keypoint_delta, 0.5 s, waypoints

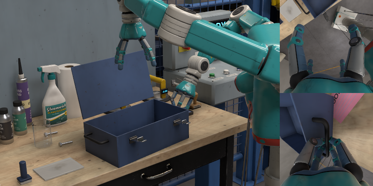R 129 663 1796, -46 82 -35, 89 42 -19, 0, tips 0 -6 122, 5 0 123, 0 6 122, -4 0 123. L -28 362 1445, 5 100 -5, 59 1 81, 126, tips 0 73 123, 73 0 123, 0 -73 123, -73 0 123. Camera 1650, -1 31 95, 100 3 0

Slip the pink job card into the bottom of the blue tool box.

R499491499498498500498498500t500525479i465500465m500466467r535500464 L501500500
